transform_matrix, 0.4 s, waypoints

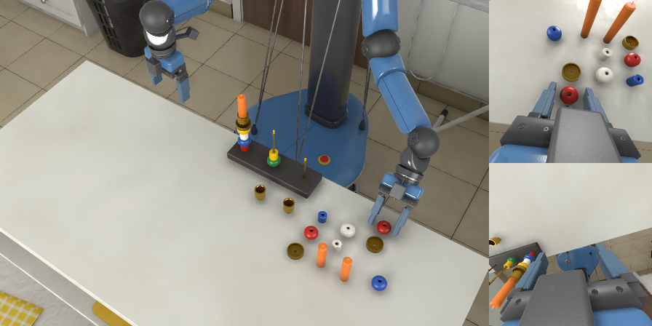R 638 2 206, 0 0 -100, 0 -100 0, 94. L 522 612 24, 70 9 -71, 13 -99 0, 54. Camera 1276 889 1217, -44 -44 -78, -67 74 -4
right matrix: 1.000 0.000 -0.001 0.638 0.000 -1.000 0.000 0.002 -0.001 0.000 -1.000 0.206; gripper: 0.094
left matrix: 0.702 0.128 0.700 0.522 0.087 -0.992 0.093 0.612 0.706 -0.004 -0.708 0.024; gripper: 0.054

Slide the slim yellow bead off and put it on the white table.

right matrix: 1.000 0.000 0.000 0.638 0.000 -1.000 0.000 0.002 0.000 0.000 -1.000 0.206
left matrix: 0.703 0.127 0.700 0.499 0.087 -0.992 0.093 0.606 0.706 -0.004 -0.708 0.067
